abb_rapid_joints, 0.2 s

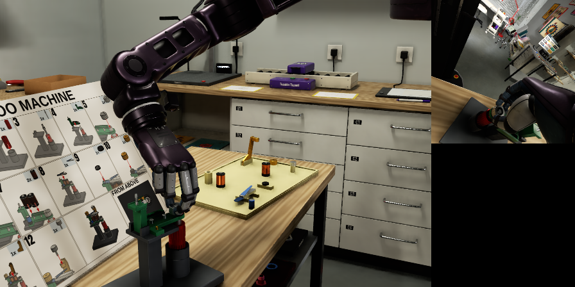R joints 63 14 -90 61 109 -68 -92, 450 29 129, 0 0 -100, -62 78 0, 14, tips 12 25 104, 20 52 105, 5 52 104, -8 34 52, -17 33 48. Torso joints 889. Base. Camera 435 683 402, -6 -96 -27, -100 7 0
MoveAbsJ [62.8,14.2,-90.3,61.3,108.6,-68.1,-91.9], vmax, fine, tool0;
g_MoveTo 14.1;
Set_thumb [12.4,25.0,104.0];
Set_index [19.9,51.8,104.9];
Set_middle [4.6,51.6,104.4];
Set_ring [-7.9,33.7,52.5];
Set_little [-17.4,32.8,47.9];
Set_torso [889.3];
Set_base [0.0,0.0,0.0];

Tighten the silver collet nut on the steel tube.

MoveAbsJ [61.7,21.1,-90.9,73.0,103.4,-53.8,-69.7], vmax, fine, tool0;
g_MoveTo 0.1;
Set_thumb [14.7,41.8,98.0];
Set_index [18.8,43.1,102.2];
Set_middle [4.5,43.9,101.6];
Set_ring [-8.0,34.0,51.1];
Set_little [-17.3,33.3,46.5];
Set_base [-0.1,0.0,0.0];
